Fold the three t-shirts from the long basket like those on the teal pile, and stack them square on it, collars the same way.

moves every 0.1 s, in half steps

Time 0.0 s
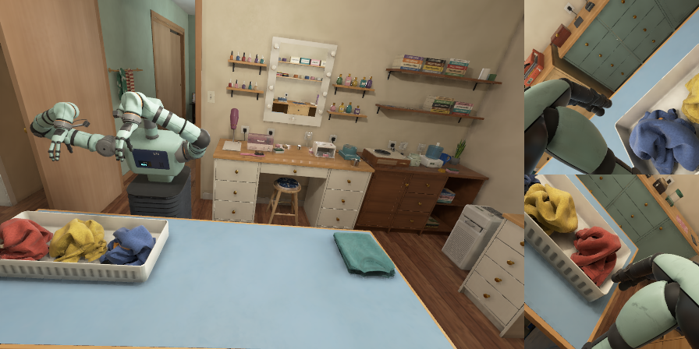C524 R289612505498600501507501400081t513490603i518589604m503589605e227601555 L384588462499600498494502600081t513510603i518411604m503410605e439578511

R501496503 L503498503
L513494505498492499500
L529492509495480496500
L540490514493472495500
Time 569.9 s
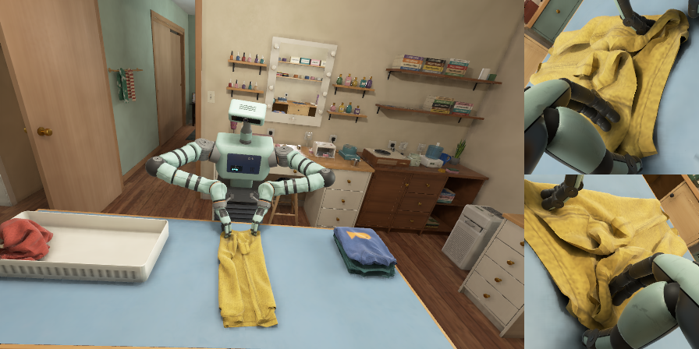C524 R476675473498600499548500412039t512514604i518565605m503565605e393612497 L515675477498600498528503596039t513487605i518435605m503435605e590610510

R501500503
hold
Rm500501500 Lm500499501
Rt500503500i500498500m500498500 Lt500496500i500502501m500502501
Rt500505500m500499500 Lt500494499i500502500m500501500
Rt501518496i500489498m500495499 Lt501481496i500511498m500506499
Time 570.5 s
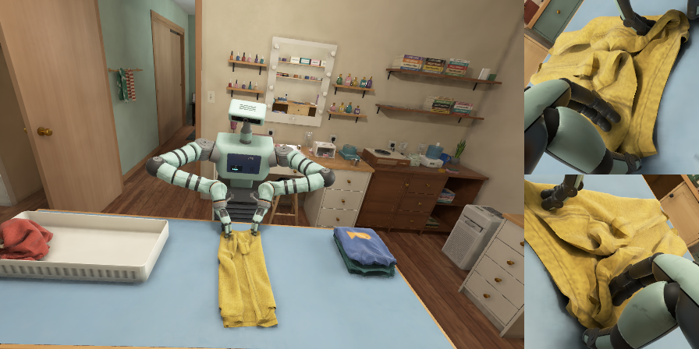C524 R476675473498600499548500412036t513516605i517564605m503564605e393612497 L515675477498600497528503596036t513484605i518436606m503436605e590610510

Rt500501500i500499500m500499500 Lt500497500i500503500m500501500
Rt501510498i500492499m500496500 Lt501487497i500510498m500505499
Rt502521492i500484496m500491498 L500500504t502476490i499519494m500510497
Rt505536482i499475491m501486496 Lt504467483i499525490m500514496
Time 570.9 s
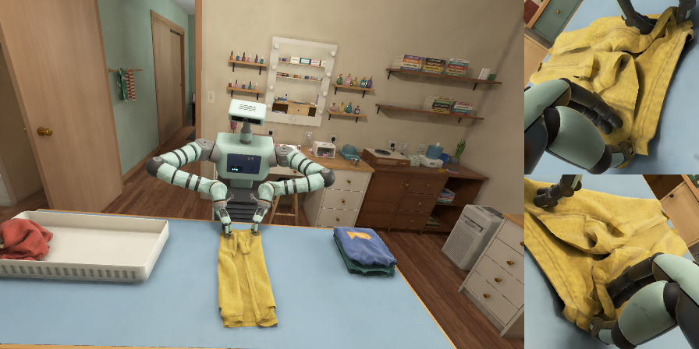C524 R476675473498600499548500412014t513530602i518555604m503559604e394612497 L515676477498600498528503596009t514467601i517448603m503442603e590610510

Rt504528486m501487496 Lt503479489i499516494
Rt503520489i500483493 Lt502488494i500511496m500507499
Rm500493498 Lt503490496i500512496m500504500
Rt504522488i502480492m500492498 Lt500515507i501496503m500497504
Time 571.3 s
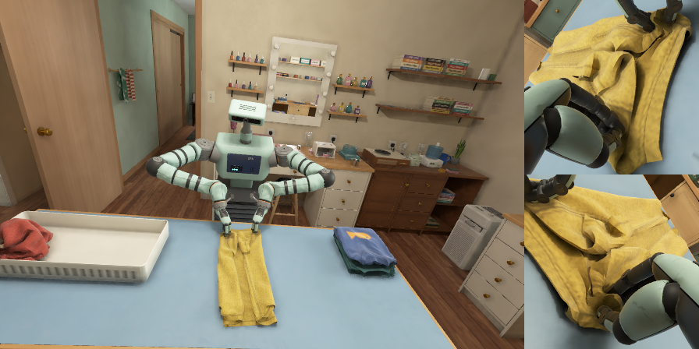C524 R476675473498600500548500412001t514538600i517551603m504551602e394612497 L515676477498600498528502596000t513457598i517454602m503452601e590610510

Rt504524485i500478490m500490497
Rt504525484i501477489 Lt500504503i500500501m500498502
Rm500490496 Lt501489497i500506498m500502500
Ri501476489m500490496 Lt502479491i499511495m500505498
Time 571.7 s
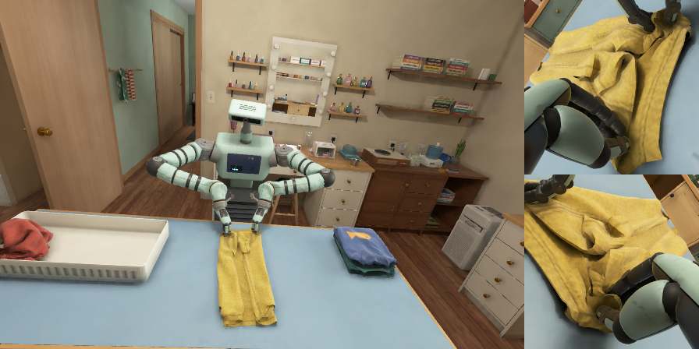C524 R476675473498600499548500412000t514538600i516551604m504550603e394612497 L515676477498600498528503596000t513464602i518453604m503451603e590610510

Rt504526484 Lt504472484i499517491m501509497
Rt504527483i500475488m501490495 Lt505473482i499519489m501509496
Rm501489495 Li499520489
Rt504528482i499475487 Lm500509496
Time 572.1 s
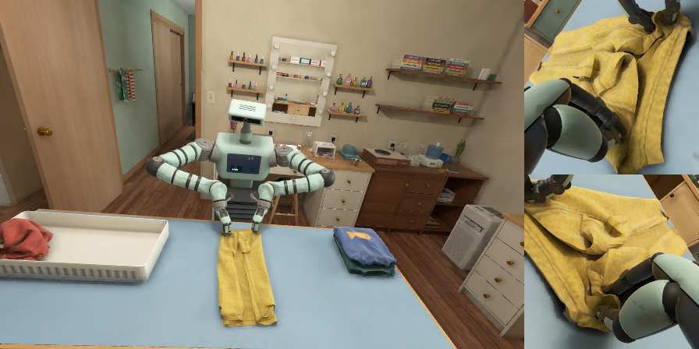C524 R476675473498600499548500412000t515538601i517551605m504549604e393612497 L515676477498600498528502596000t512456599i518457602m504454603e590610510

Lt501510505i500494503m499498503
Lt501507505i500497503m499500502
Ri499474487 Lm500501502
Lt501501502i500503500m500503501
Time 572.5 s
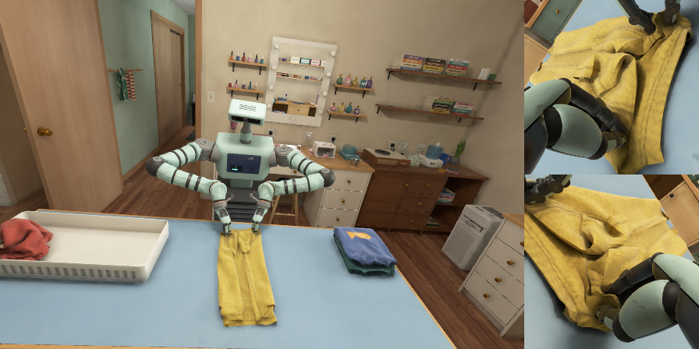C524 R476675473498600499548500412000t515538601i517551605m504549604e393612497 L515675477498600498528503596000t511461603i518454605m503454604e590610510

R500496500m500488494 L500498500t501499501i500504500m500504501
R501480498504502501500t504529481 L501482496503500499500i500505500m500504501
R500464494506504502500e508466497 L502464494505500498500i500505499m500505500
R500454494506504502500 L501454492507500499500i499507498m500506499
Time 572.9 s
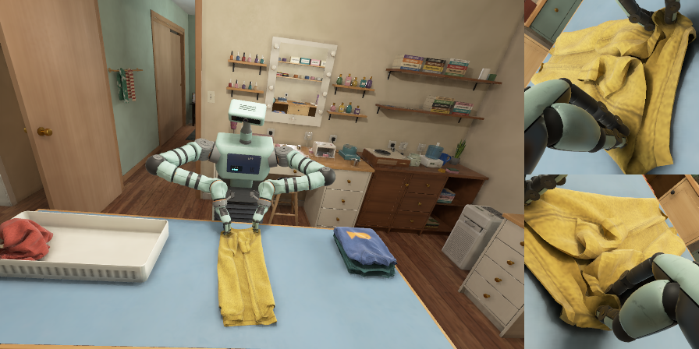C524 R476671472498600502546503411000t514538601i517551605m505549604e394608497 L516672476499600500528500596000t511461605i519456606m503457607e590607510

R502454494505504504500i499473486 L502452490507500499500t503481493i498513495m501507496
R503456488505504504500 L502454484507498499500t506467482i497522489m502512492
R504458480507504503500 L503456475507498499500t509459472i496528483m502516490
R503458477507506503500 L504456474508498497500t502503500i499499500m501500499
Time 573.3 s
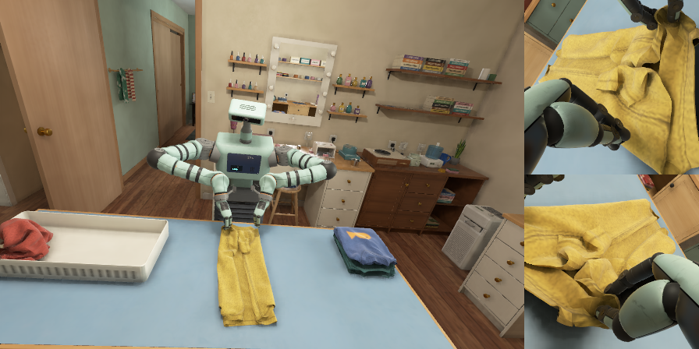C524 R477662469495600507544508410000t515538601i518551605m505549604e396601496 L516662472500600506527495596000t511456603i518460605m503459606e589599511

R502458479507506503500 L504456474508498497500t502507501
R502458479507504503500m499488494 L503456475505500498500
R503460477505504504500 L504456474505500498500t504485492i498512494m501507496
R504464469505504504500t504530481 L506460464507498499500t505474485i497519490m501511494
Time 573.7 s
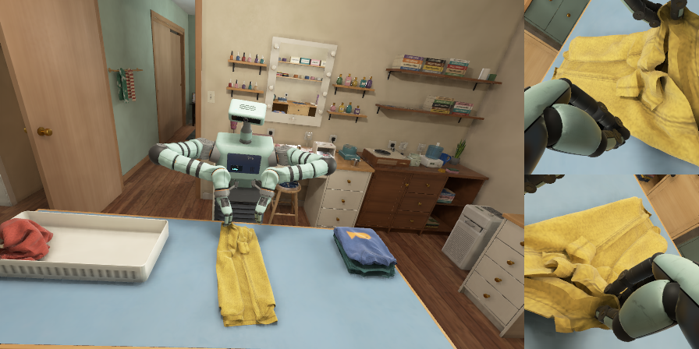C524 R478653464493599512540514409000t515537601i518551605m502548604e399595496 L517653466502599511526489596000t511458603i518460604m504458605e588593511

R504466463507504503500 L507466455509498499500t506470480i497522487m501513492
R505468461507504503500t504530480m502488494 L506468453508498497500t505476485i497516491m501511494
R506470459507504503500t504530480 L506468453508498497500t504487493i498509495m502507496
R507470462507506503500 L505468455507498499500t504486492i499509495
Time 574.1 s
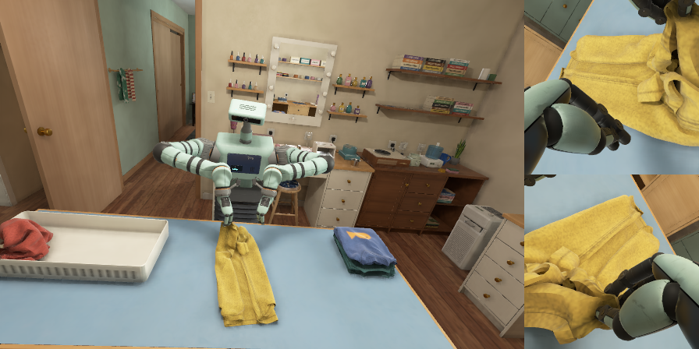C524 R479646455491598519537521409000t515538602i518551605m502548604e405593494 L519646456504598518524481595000t511454601i517464603m503459605e583591508

R505470465506506502500 L506470459507498499500t505484491i498511494m502508495
R504482480504502501500 L503480475t505477485i498515491m501512493
Lt506474481i498518489m500513492
Lt505473480m500513492
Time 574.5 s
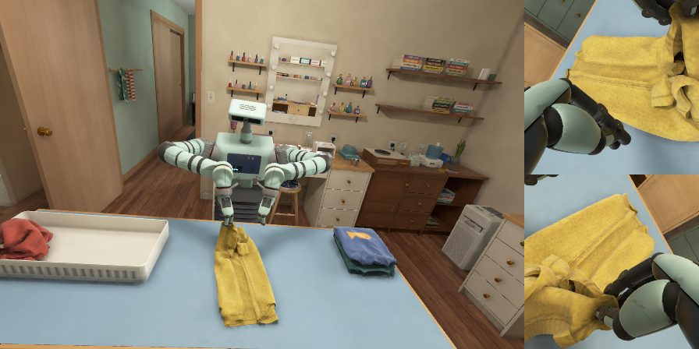C524 R480643450490597523534525409000t515538602i518551605m502548604e409591493 L520642450504597522524478595000t512453601i517465603m503459605e580590507

Lt505480487i498514492m501510494
R499496502 Lt505485492i499511494m501508496
Lt505486492i499511494
Lt504489495i499508496m501506497
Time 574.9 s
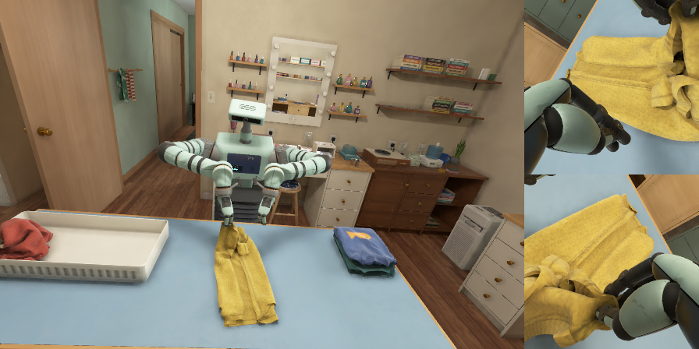C524 R480642450490597522534524409000t515538602i518551605m502548604e409591493 L520642450504598522523478595000t510453601i517464603m502460605e580590507

Lt504495498i500504498m502503498
Lt503498500i500502499m502502499
hold
Lt503491495i498507496m501505497
